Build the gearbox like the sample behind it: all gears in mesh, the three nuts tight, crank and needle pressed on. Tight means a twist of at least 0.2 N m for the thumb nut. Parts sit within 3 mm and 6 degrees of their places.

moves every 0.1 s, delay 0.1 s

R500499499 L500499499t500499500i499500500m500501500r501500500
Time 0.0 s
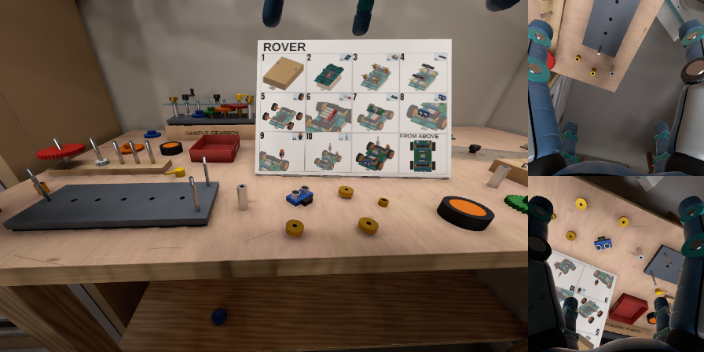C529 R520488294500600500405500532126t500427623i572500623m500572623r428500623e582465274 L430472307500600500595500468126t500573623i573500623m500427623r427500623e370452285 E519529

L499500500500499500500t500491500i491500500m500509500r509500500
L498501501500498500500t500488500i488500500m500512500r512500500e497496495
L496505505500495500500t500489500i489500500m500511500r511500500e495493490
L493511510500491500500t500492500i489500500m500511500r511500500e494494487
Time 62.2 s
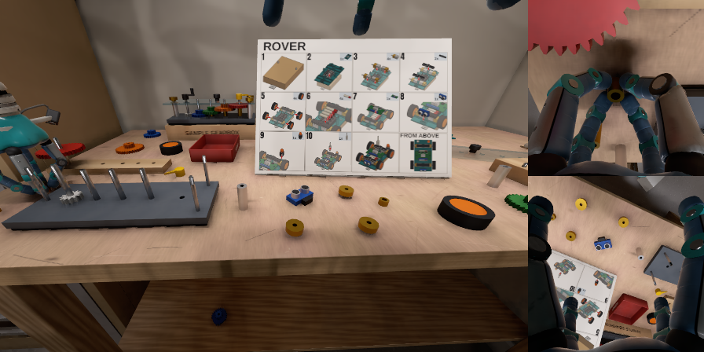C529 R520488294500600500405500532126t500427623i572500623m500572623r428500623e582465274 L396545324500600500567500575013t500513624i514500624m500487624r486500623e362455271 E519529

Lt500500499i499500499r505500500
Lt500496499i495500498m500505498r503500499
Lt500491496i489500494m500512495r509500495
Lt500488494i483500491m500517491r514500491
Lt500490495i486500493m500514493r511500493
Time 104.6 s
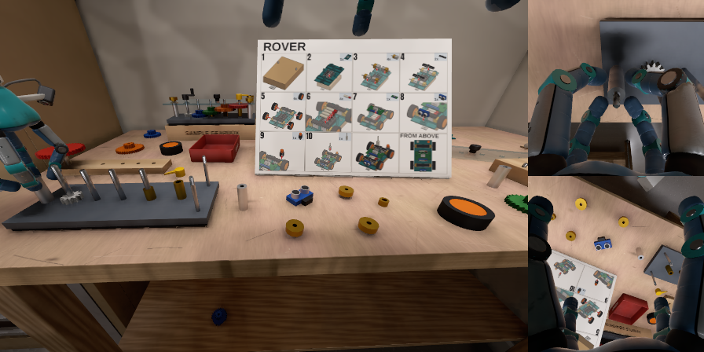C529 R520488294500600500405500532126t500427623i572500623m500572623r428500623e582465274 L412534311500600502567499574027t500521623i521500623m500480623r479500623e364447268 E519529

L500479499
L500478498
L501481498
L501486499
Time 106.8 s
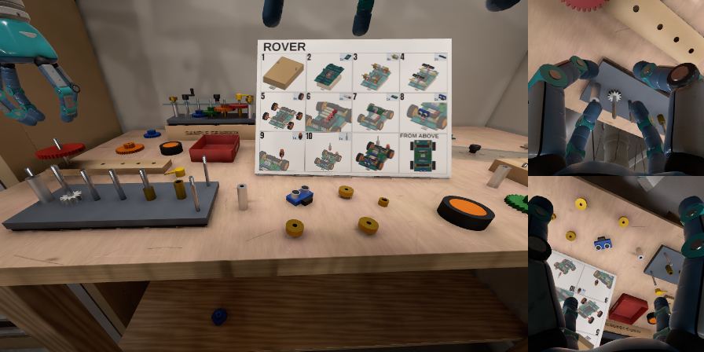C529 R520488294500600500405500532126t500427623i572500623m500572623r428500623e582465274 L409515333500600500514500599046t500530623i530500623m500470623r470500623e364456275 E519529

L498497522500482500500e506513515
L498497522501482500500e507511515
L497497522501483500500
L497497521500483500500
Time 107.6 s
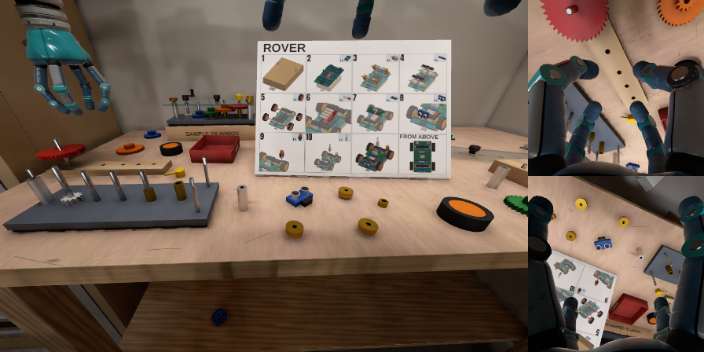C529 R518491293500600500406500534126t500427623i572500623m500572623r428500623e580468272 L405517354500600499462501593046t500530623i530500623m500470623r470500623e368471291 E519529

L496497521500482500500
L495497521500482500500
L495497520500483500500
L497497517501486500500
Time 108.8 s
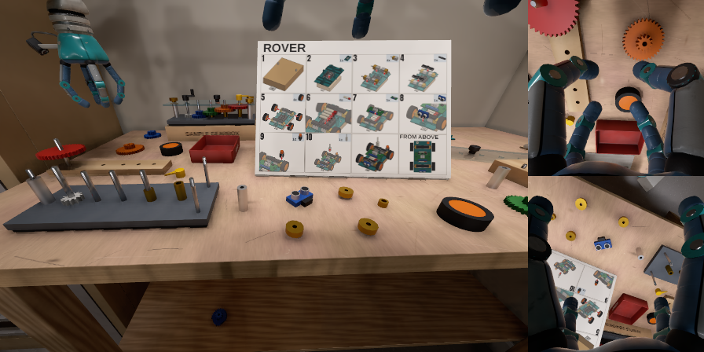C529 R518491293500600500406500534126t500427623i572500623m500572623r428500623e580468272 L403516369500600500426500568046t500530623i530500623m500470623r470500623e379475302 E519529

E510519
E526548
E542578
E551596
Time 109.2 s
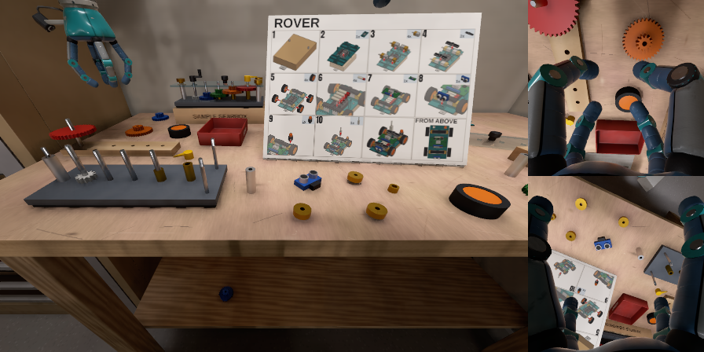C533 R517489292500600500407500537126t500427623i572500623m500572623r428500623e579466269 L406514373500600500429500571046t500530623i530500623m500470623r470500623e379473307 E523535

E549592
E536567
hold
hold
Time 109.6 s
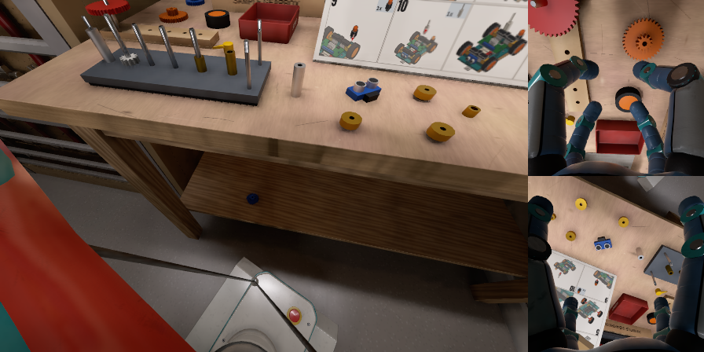C554 R535479292500600500417500555126t500427623i572500623m500572623r428500623e590456257 L442505393500600500445500584046t500530623i530500623m500470623r470500623e402464334 E534556

hold
hold
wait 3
E499490
E496465
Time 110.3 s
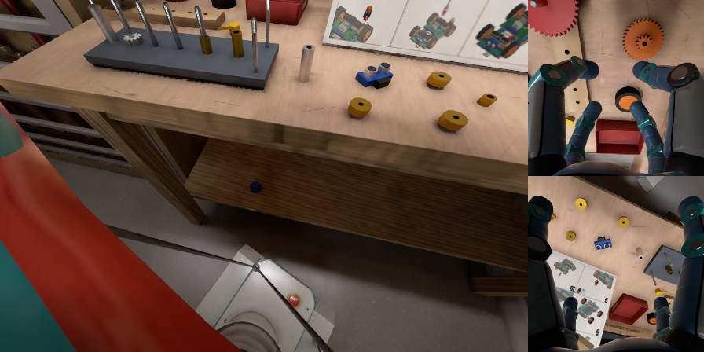C557 R533481295500600500418500558126t500427623i572500623m500572623r428500623e588458258 L443506399500600500447500585046t500530623i530500623m500470623r470500623e402465340 E535558

E493433
E491407
E490399
E492413
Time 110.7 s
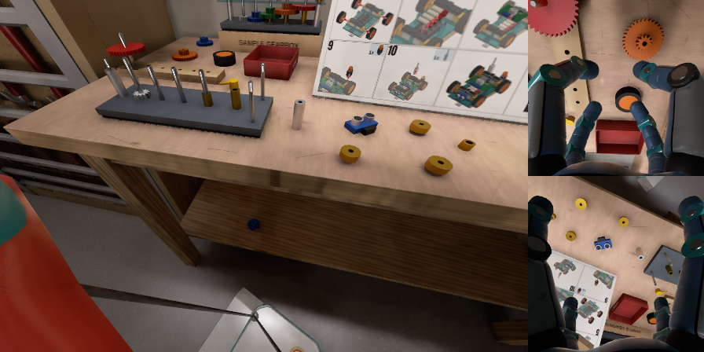C548 R535482290500600500417500555126t500427623i572500623m500572623r428500623e590459255 L442507391500600500445500583046t500530623i530500623m500470623r470500623e402466331 E534545

E495444
hold
hold
hold
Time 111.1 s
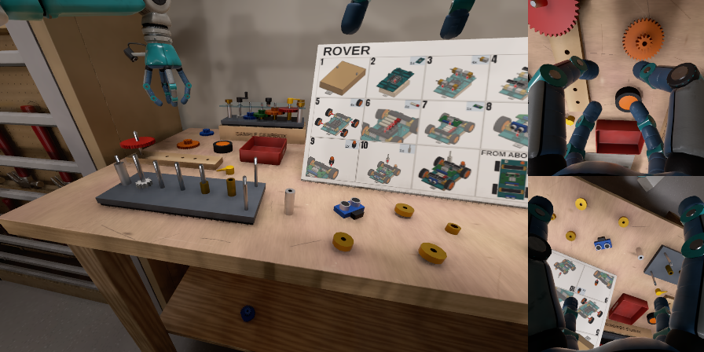C528 R531494289500600500415500553126t500427623i572500623m500572623r428500623e587471255 L435519387500600500442500582046t500530623i530500623m500470623r470500623e397478326 E532528

hold
hold
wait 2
L498498498 B501500500
L497498496 B504500500
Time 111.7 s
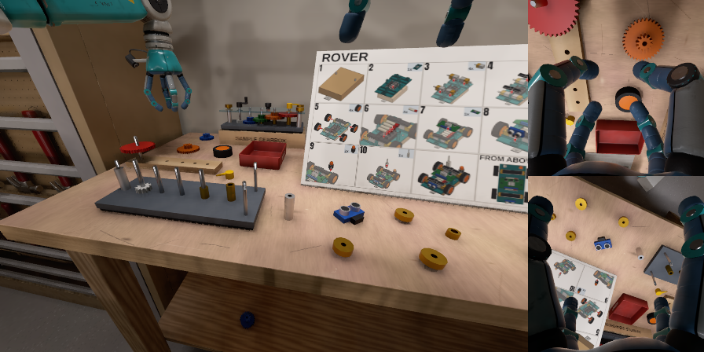C527 R531494289500600500415500553126t500427623i572500623m500572623r428500623e587472255 L435520387500600500442500582046t500530623i530500623m500470623r470500623e397479326 E532527

L496498494 B507500500
L496499492 B509500500
L494498490 B511500500
L492498489 B513500500
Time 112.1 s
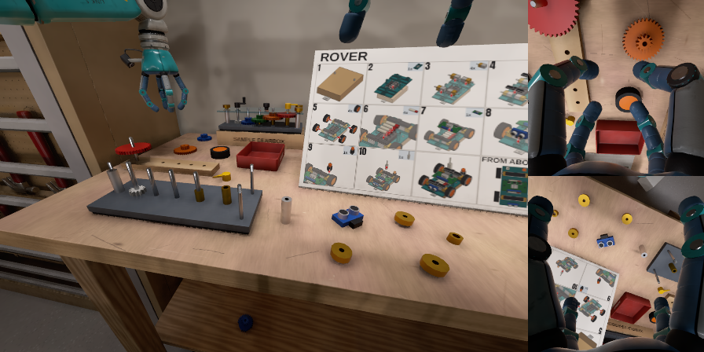C527 R535493289500600500415500553126t500427623i572500623m500572623r428500623e591470255 L437518385500600500443500582046t500530623i530500623m500470623r470500623e398476325 E532527

L492498488 B514500500
L493498487 B514500500
L492498487 B514500500
L492498488 B514500500
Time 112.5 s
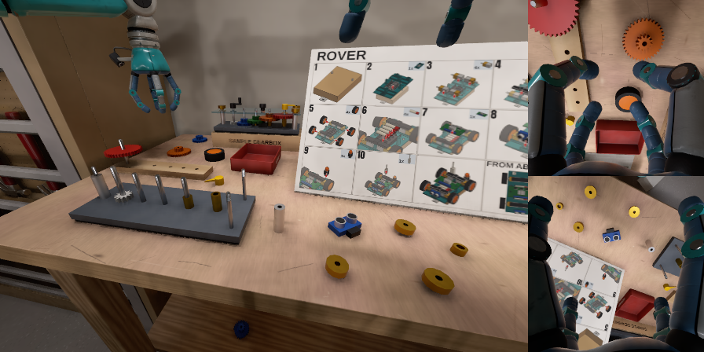C527 R534491289500600500415500553126t500427623i572500623m500572623r428500623e590468255 L433516380500600500443500582046t500530623i530500623m500470623r470500623e391472322 E532527

L493498489 B514500500
L494498490 B512500500
L495498491 B510500500
L495498493 B507500500
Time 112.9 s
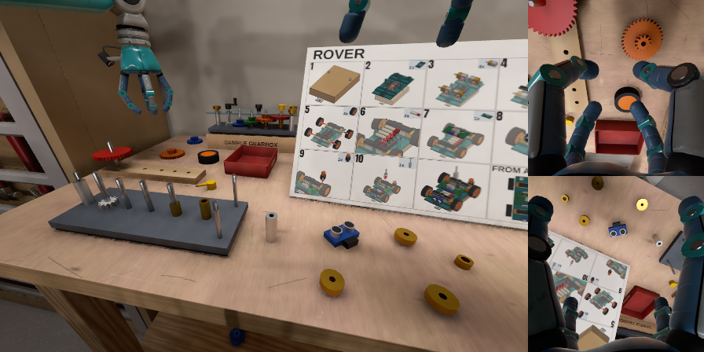C527 R533492289500600500415500553126t500427623i572500623m500572623r428500623e588469255 L429517376500600500443500582046t500530623i530500623m500470623r470500623e385471318 E532527

L496498496 B505500500
L498498497
L499498497
L498498497 B500500498
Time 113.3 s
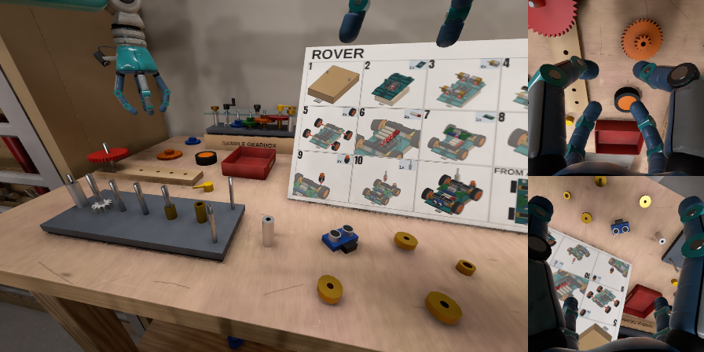C527 R534490289500600500415500553126t500427623i572500623m500572623r428500623e590467255 L429515374500600500442500582046t500530623i530500623m500470623r470500623e385468316 E532527

R500498498 L497498498 B500500496
R502498498500501500500 L497498499 B499500493
R503498497 L497498498500499500500 B499500490
R502498496500501500500 L495498496 B500500488
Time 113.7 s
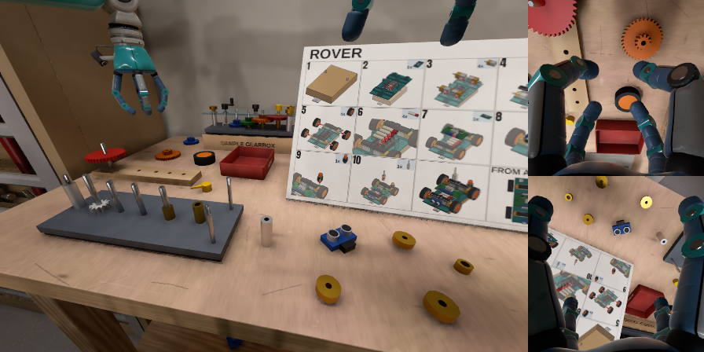C527 R534490288500600500416500554126t500427623i572500623m500572623r428500623e590467255 L428515373500600500443500582046t500530623i530500623m500470623r470500623e384467315 E532527

R502499497500501500500 L492499496500499500500 B500499487
R503499498500501500500 L490499496500498500500 B500499486
R502499497 L488498494500498500500 B500498484
R502499497500501500500 L487498492500498500500 B500498483
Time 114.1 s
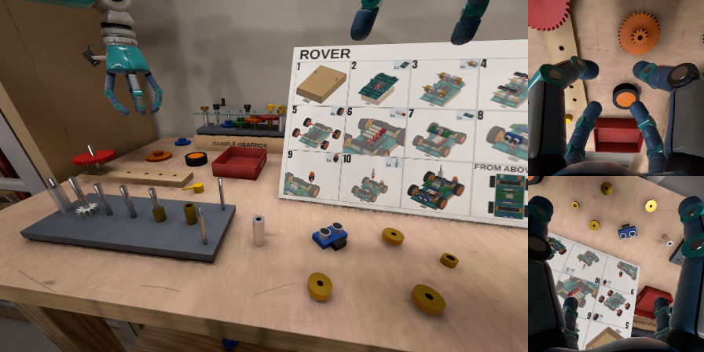C527 R537490288500600500416500555126t500427623i572500623m500572623r428500623e593468255 L426515372500600500441500580046t500530623i530500623m500470623r470500623e383466313 E532527

R502499498 L485499491500497500500 B500497482
R502498498 L484499491500497500500 B500496481
R502498498 L482499490500497500500 B500495480
R502499498 L481498489500496500500 B500495480
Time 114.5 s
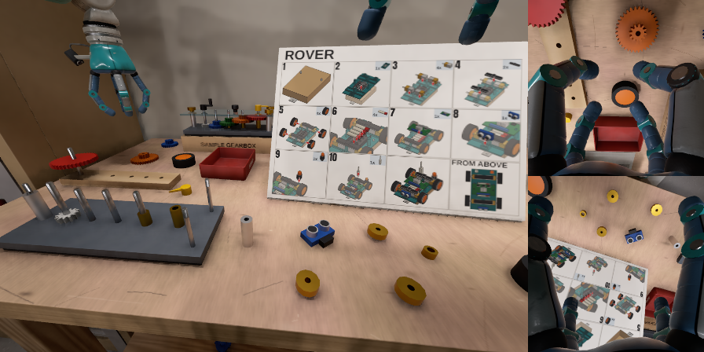C527 R538490287500600500417500556126t500427623i572500623m500572623r428500623e594468254 L420516369500600500438500578046t500530623i530500623m500470623r470500623e380461308 E532527

R502499498 L481498488500496500500 B500494479
R502499497500501500500 L481498487500496500500 B500493477
R503498496 L481499487500496500500 B500492475
R503498497 L480499487500496500500 B501491474
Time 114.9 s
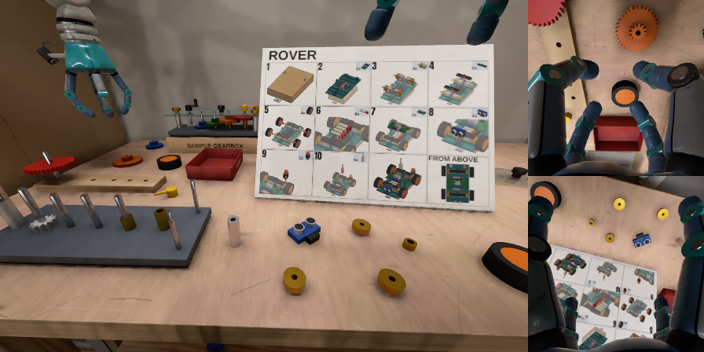C527 R538489287500600500418500557126t500427623i572500623m500572623r428500623e593467254 L410514365499600500433500574046t500530623i530500623m500470623r470500623e376449303 E532527

R503499497501501500500 L479499487500496500500 B502490473
L479498486500496500500e502478483 B502490474
R502499500e502496499 L478498484500495500500e503479482 B502489475
L476498482500495499500e505478482 B502488475
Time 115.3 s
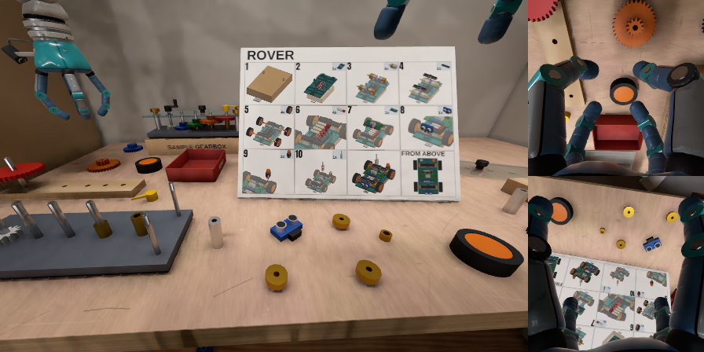C526 R538489283500600500419499559126t500427623i572500623m500572623r428500623e593467249 L401514358500600500430500571046t500530623i530500623m500470623r470500623e375437294 E532527

R500497498 L475498481500495500500 B501487476
R500498498 L476498480500495500500 B501486476
R501498497 L478498481500495500500 B502485474
R502499498 L480499482499496500500 B501484476
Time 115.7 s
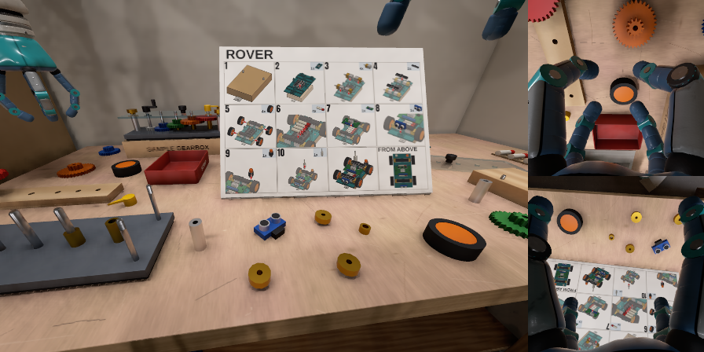C526 R540490284500600501418499558126t500427623i572500623m500572623r428500623e596468252 L392515350500600500423500564046t500530623i530500623m500470623r470500623e379430286 E532527

R502499500499499500500 L480499482499496500500 B501484479
L477498480500495500500 B501483477
R500498498 L480498481500495500500 B501482480
L482498481500496500500 B501481480
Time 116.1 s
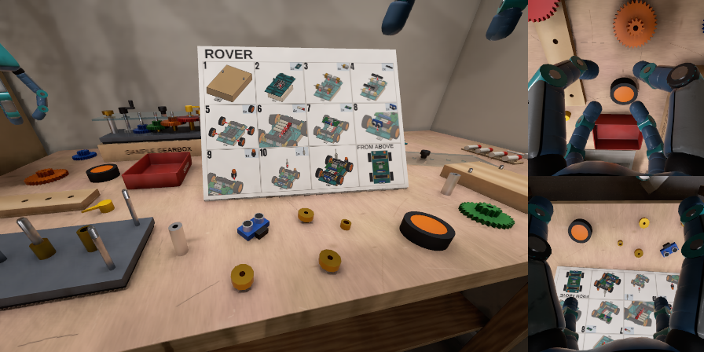C526 R540489286500600500417500556126t500427623i572500623m500572623r428500623e596467253 L381514342500600500418500558046t500530623i530500623m500470623r470500623e380424280 E532527

L483499482500496500500 B500481481
L483499482500496500500 B500480483
L484498482500496500500e504492491 B500479481
R500498499501499500500 L488498485500497500500e504493493 B500479484
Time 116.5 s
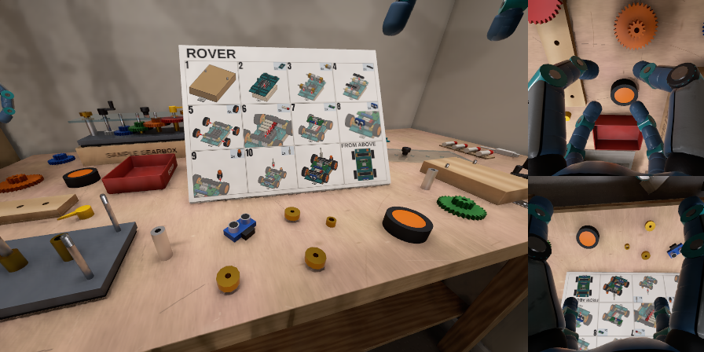C526 R540489285500600500417500556126t500427623i572500623m500572623r428500623e596467253 L374514335500600500415500553046t500530623i530500623m500470623r470500623e381421274 E532527

L488499486500497500500 B500478486
L487499485500497500500 B500478487
R498498499500499499500 L488498485500497500500 B500477490
R498499500 L490499487500497500500 B500476491
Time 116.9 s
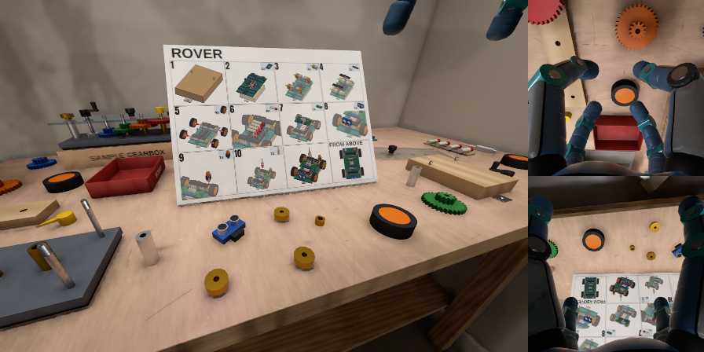C527 R539490285500600500416499554126t500427623i572500623m500572623r428500623e596468253 L367515325500600500412500548046t500530623i530500623m500470623r470500623e381419268 E532527

R498499500500499500500 L491499489500498500500 B500476493
L493499491500498500500 B499476495
R498499499500499500500 L494499492e495503491 B499475496
L496499493e488509486
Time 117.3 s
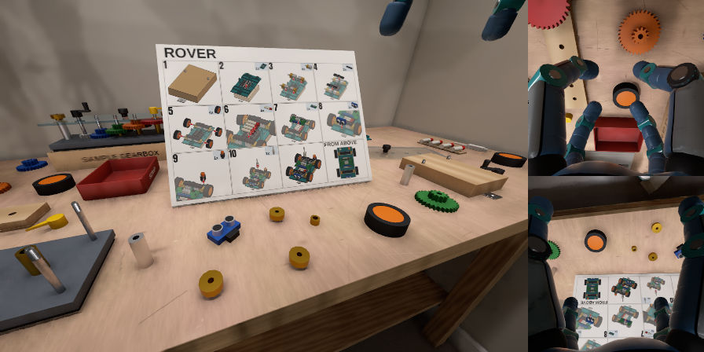C527 R538490285500600500415500553126t500427623i572500623m500572623r428500623e595467253 L363515320500600500410500544046t500530623i530500623m500470623r470500623e382418265 E532527

R499499501 L498499497e485514484
R498498500500499500500 L497499497500499500500e484516484
R498498500 L497499497500498501500e498502498
L498499499e507493507
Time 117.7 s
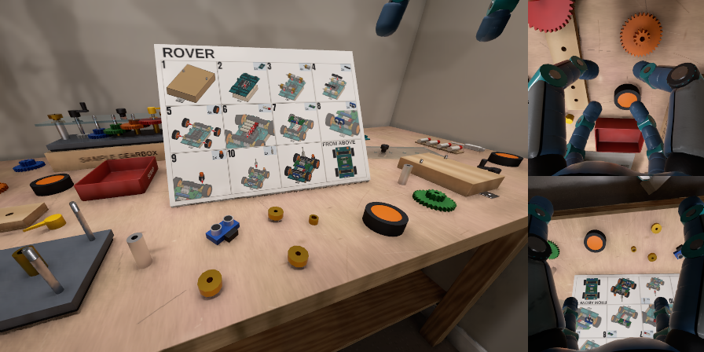C527 R539491286500600500415500552126t500427623i572500623m500572623r428500623e596468254 L364516322500600500410500544046t500530623i530500623m500470623r470500623e377425261 E532527

L500499500e505495506
Le502498503
hold
hold
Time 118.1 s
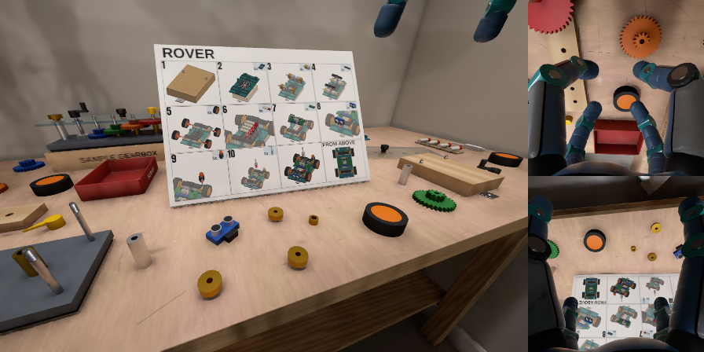C527 R537490286500600500414500551126t500427623i572500623m500572623r428500623e594467254 L362516319499600500410499543046t500530623i530500623m500470623r470500623e378422261 E532527

hold
L499499500
L499499500 B500500500
L499499502
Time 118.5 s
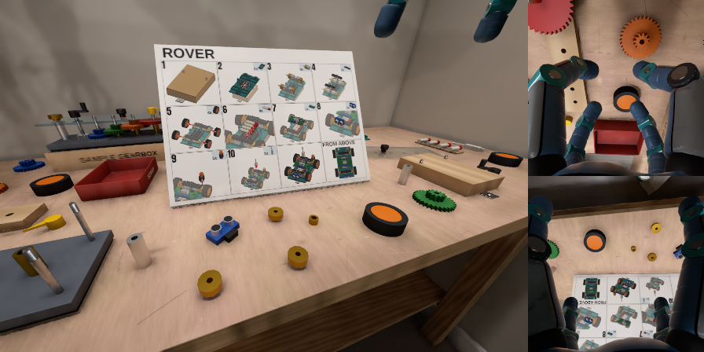C527 R537490286500600500414500551126t500427623i572500623m500572623r428500623e594467254 L362516319499600500410499543046t500530623i530500623m500470623r470500623e378422261 E532527

R500499500 L498499507
L494500514
L491501520
L489502524
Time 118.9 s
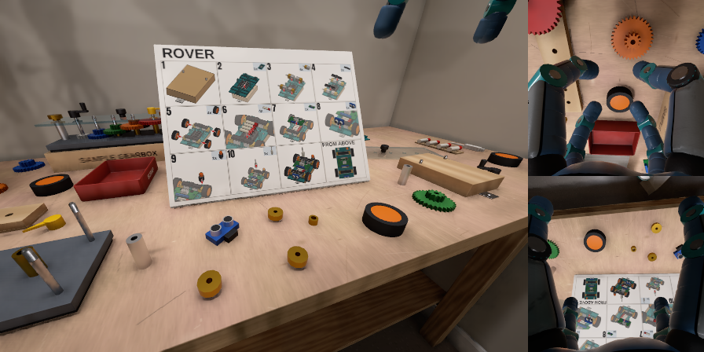C527 R537490286500600500414500551126t500427623i572500623m500572623r428500623e594468254 L360516323499600500410499543046t500530623i530500623m500470623r470500623e377423264 E532527

L488502527
L488502529
L488502529
L488502530
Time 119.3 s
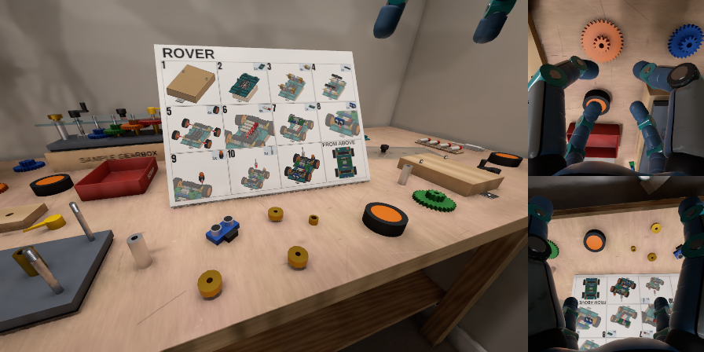C527 R539491286500600500415500552126t500427623i572500623m500572623r428500623e596468254 L357519338499600500410500544046t500530623i530500623m500470623r470500623e375430276 E532527

L487503530
L487504528500500500500
L488505526
L490506522
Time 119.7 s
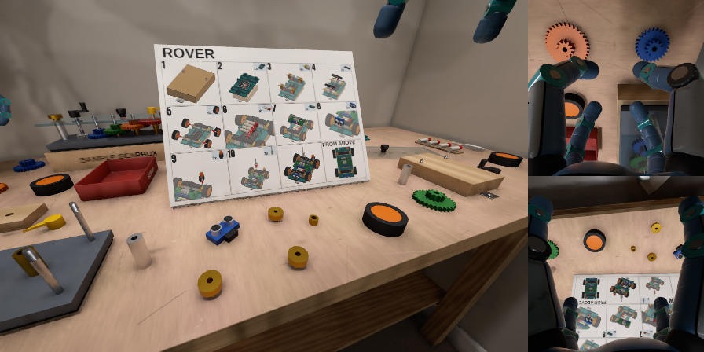C527 R537490286500600500414500551126t500427623i572500623m500572623r428500623e594468254 L349520348500600499410500543046t500530623i530500623m500470623r470500623e372438284 E532527

L494509517
L496513514
L497515512
L497516511
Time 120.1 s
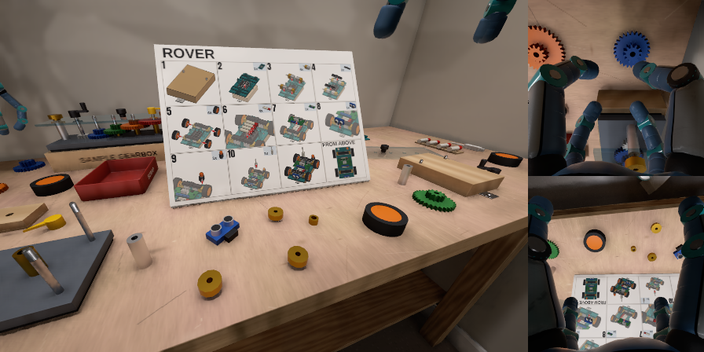C527 R539491286500600500415500552126t500427623i572500623m500572623r428500623e596468254 L348526359500600499410500544046t500530623i530500623m500470623r470500623e373447294 E532527

L497514510
L497512508
L497509506
L498505503
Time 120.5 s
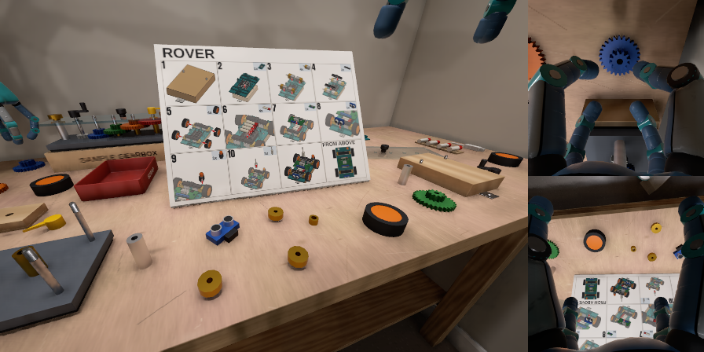C527 R537490286500600500414500551126t500427623i572500623m500572623r428500623e594468254 L345532360500600499410500543046t500530623i530500623m500470623r470500623e372453297 E532527

L500502501
hold
hold
hold
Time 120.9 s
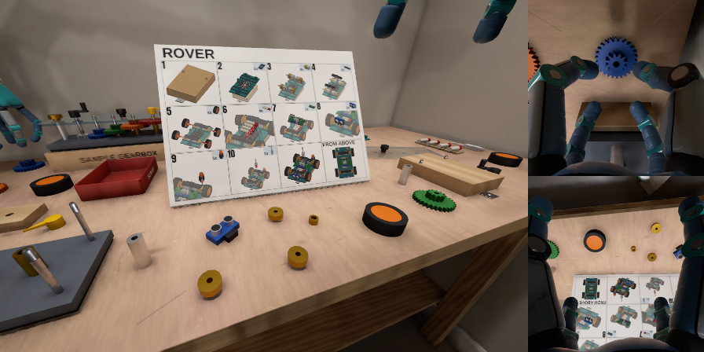C527 R539491286500600500415500552126t500427623i572500623m500572623r428500623e595468254 L347534364499600500410500544046t500530623i530500623m500470623r470500623e374456301 E532527

L499500500500499499500
L499502499500497499500
L499506499500495500500
L500509500500493500500
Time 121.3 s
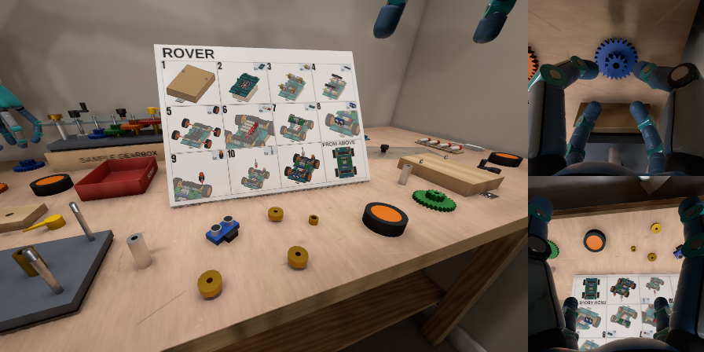C527 R537490286500600500414500551126t500427623i572500623m500572623r428500623e594468254 L345534361500600500408500540046t500530623i530500623m500470623r470500623e373456299 E532527

L499512500500491500500
L497512500500490500500
L497511500500492500500
L498510499501495500500
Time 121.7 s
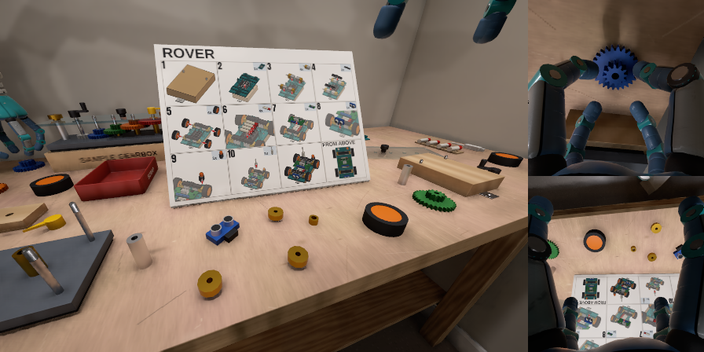C527 R537490286500600500414500551126t500427623i572500623m500572623r428500623e594468254 L344540361500600499404500527046t500530623i530500623m500470623r470500623e373459300 E532527

L499510499
L499509499500499500500
L499508500
L499505500
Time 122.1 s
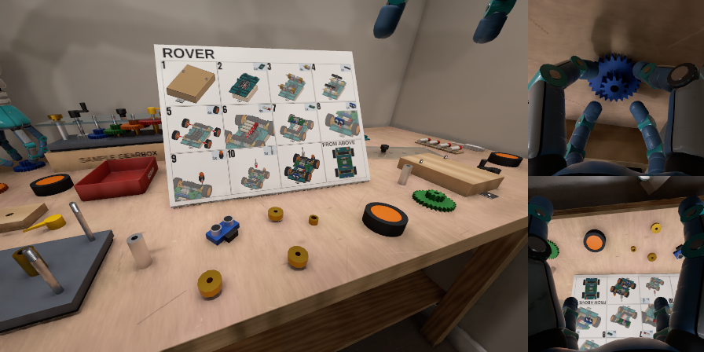C527 R539491286500600500415500552126t500427623i572500623m500572623r428500623e595468254 L346546364500600500403500525046t500530623i530500623m500470623r470500623e375462304 E532527

L499502499
L500501498
hold
hold
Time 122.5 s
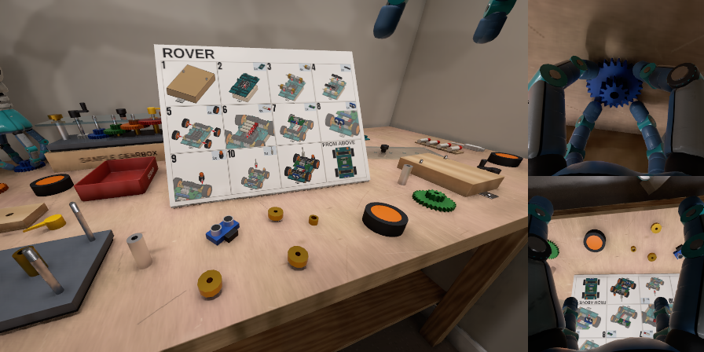C527 R539491286500600500415500552126t500427623i572500623m500572623r428500623e595468254 L346547363500600500403500525046t500530623i530500623m500470623r470500623e375464304 E532527

hold
Lt500495500i495500500m500504500r505500500
hold
Lt500495500i495500500m500505500r505500500
Lt500495500i500500499m500505500r500500499
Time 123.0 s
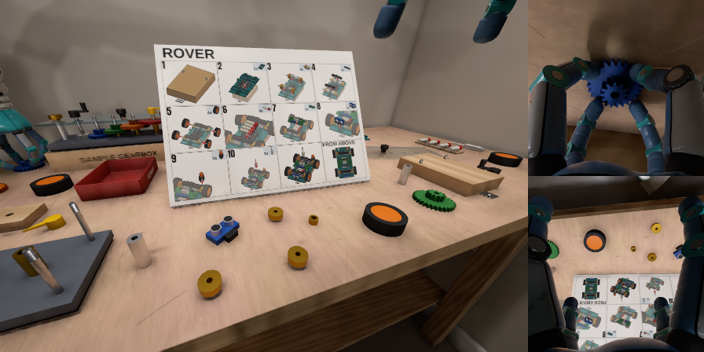C527 R539491286500600500415500552126t500427623i572500623m500572623r428500623e595468254 L346547363500600500403500525039t500525623i528500624m500473623r472500624e375464304 E532527

Lt500495500i500500499m500504500r500500499
Lt500495500m500505500
Lt500495500m500505500
Lt500495500m500505500
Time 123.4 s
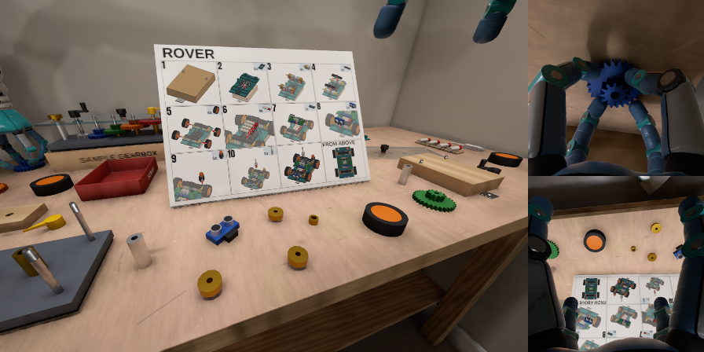C527 R537490286500600500414500551126t500427623i572500623m500572623r428500623e594468254 L344546361500600500403500524028t500519623i528500623m500478623r472500623e373463302 E532527

Lt500495500m500505500
Lt500499500i499500500m500501500r501500500
Lt500493496i490500497m500510495r510500497
Lt500487492i481500492m500519489r519500492
Lt500483490i477500489m500524485r523500489
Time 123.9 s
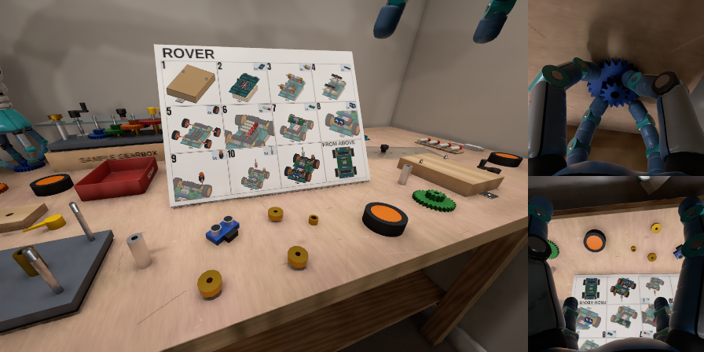C527 R539491286500600500415500552126t500427623i572500623m500572623r428500623e595468254 L346547363500600500403500525022t500516623i526500622m500481623r474500622e375464304 E532527

Li485500493m500523487r515500493
Lt500485491i488500495r512500495
Li489500495m500521489r511500495
Lt500484491
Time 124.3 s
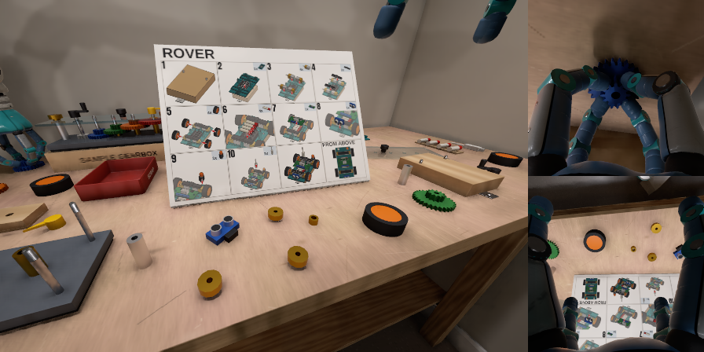C527 R539491286500600500415500552126t500427623i572500623m500572623r428500623e595468254 L346547363500600500403500525019t500516623i517500619m500483621r483500619e375464304 E532527

hold
hold
hold
L499497500
L499496500
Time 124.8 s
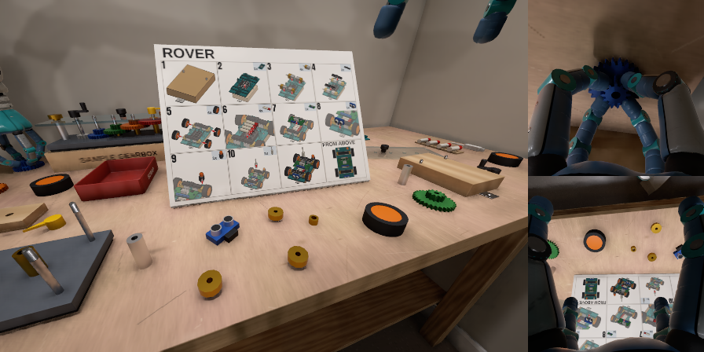C527 R537490286500600500414500551126t500427623i572500623m500572623r428500623e594467254 L344547361500600500403500524019t500516622i517500619m500483622r483500619e373463302 E532527

L500494500
L500491499
L500488498
L500484498
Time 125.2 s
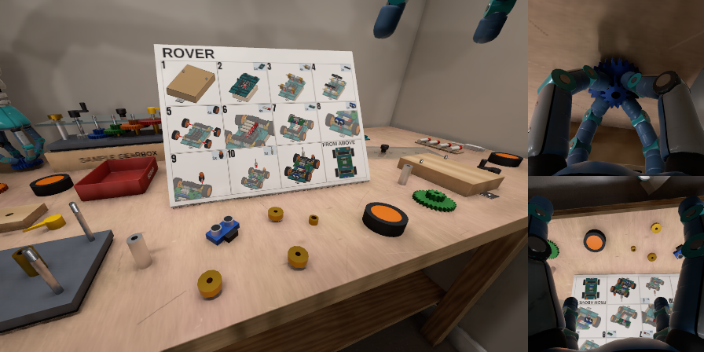C527 R537490286500600500414500551126t500427623i572500623m500572623r428500623e594468254 L343544361500600500403500524019t500516622i517500619m500483622r483500619e373462301 E532527

L500480498
L501476496
L502474493
L503474490500502500500i489501495m500520489r511501495
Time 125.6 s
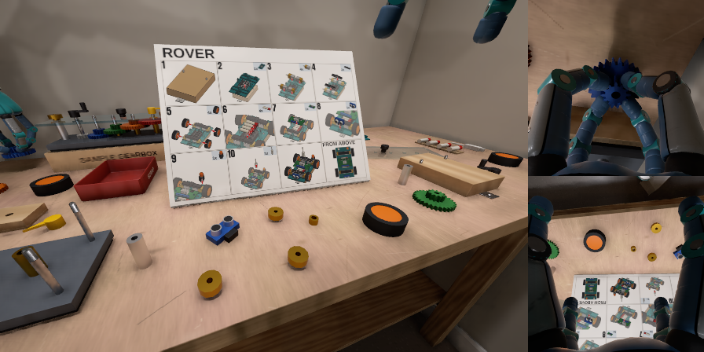C527 R537490286500600500414500551126t500427623i572500623m500572623r428500623e594468254 L344536359500600500403500524019t500516622i517500619m500483622r483500619e372457299 E532527

L505476487500505500500i489501495r511501495
L508480482500508500500i489502495r511502495
L511484478500510500500i489502495r511502495
L512486474500511500500i489502495r511502495e498477476
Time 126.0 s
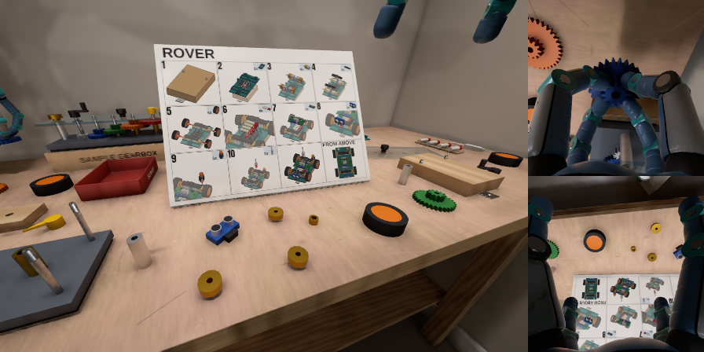C527 R537490286500600500414500551126t500427623i572500623m500572623r428500623e594467254 L347527353500600500406500533019t500516622i517500619m500483622r483500619e372447292 E532527

L513487473500512500500i489502495r511502495
L515487473500513499500i489502494r511502494
L515487473499513500500i489502494r511502494
L515487473499512500500i489502494r511502494
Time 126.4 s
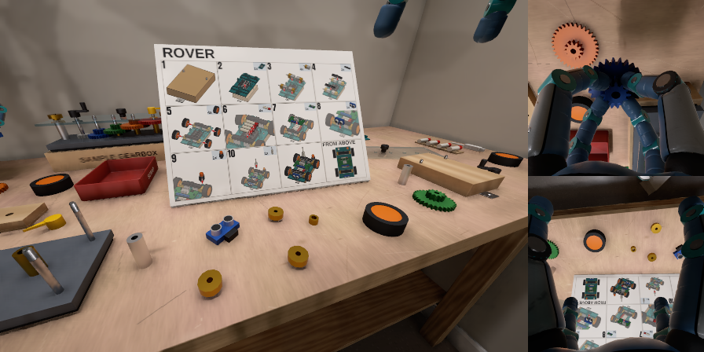C527 R537490286500600500414500551126t500427623i572500623m500572623r428500623e594467254 L353522342500600500413500550019t500516622i517500619m500483622r483500619e372436281 E532527

L514487475500512499500i489502495r511502495
L512489478500511499500i489502495r511502495
L510491481500509500500i489502495r511502495
L507494487500506500500i489502494r511502494
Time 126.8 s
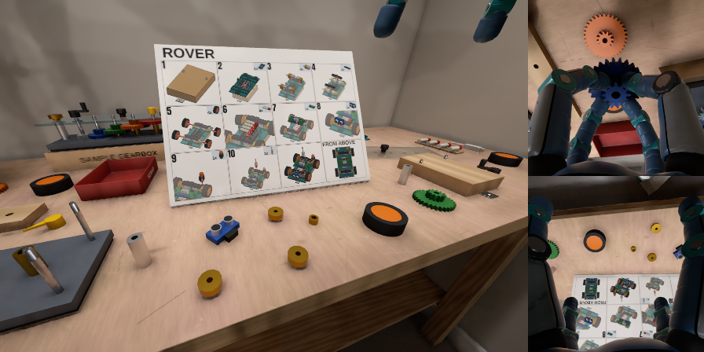C527 R539491286500600500415500552126t500427623i572500623m500572623r428500623e595468254 L361518334500600500424500565019t500516622i517500619m500483622r483500619e375429274 E532527

L504496493i489503494r511503494
Li489503494r511503494
Li489503495r511503495
Li489503495r511503495
